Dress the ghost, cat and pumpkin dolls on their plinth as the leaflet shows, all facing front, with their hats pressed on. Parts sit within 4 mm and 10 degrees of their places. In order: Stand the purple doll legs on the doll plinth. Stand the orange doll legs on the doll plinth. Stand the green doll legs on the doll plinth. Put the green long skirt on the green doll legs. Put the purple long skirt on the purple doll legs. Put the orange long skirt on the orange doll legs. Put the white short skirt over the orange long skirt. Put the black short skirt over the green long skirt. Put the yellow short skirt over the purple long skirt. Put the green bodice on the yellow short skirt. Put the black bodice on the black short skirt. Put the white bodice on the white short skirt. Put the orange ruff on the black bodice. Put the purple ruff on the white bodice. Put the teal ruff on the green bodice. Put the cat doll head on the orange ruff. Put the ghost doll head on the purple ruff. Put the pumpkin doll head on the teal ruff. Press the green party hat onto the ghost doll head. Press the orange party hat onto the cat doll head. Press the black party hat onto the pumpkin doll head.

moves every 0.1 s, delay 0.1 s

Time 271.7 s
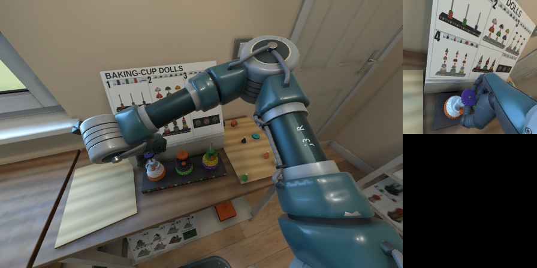C544 R456594320490599503530501595022t517521606i517572608m506544568r490541560l478541554e530525319 E486543

hold
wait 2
Ri500497499l501499500
R500500499i500496499
Rm500500499l500500499
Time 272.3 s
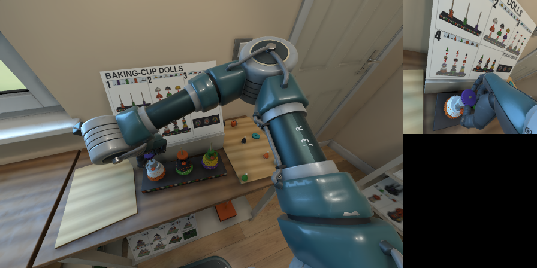C544 R456594320490599503530500595022t517521606i517572608m506544568r490541560l479540554e530525319 E486543

Rt500503500i501495499m500500498r500501499
Rt500501499i500497499m500500499
R500502499
R500505498t500502499m500500501r500500501l501500501
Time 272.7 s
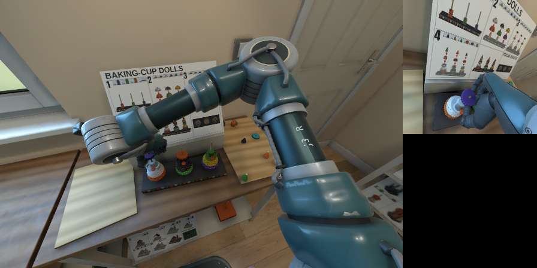C544 R457594320490599503530501595022t517521606i517572608m506544566r490542559l478541554e530525319 E486543

R500509499
R499511499
R499510499
R499509499
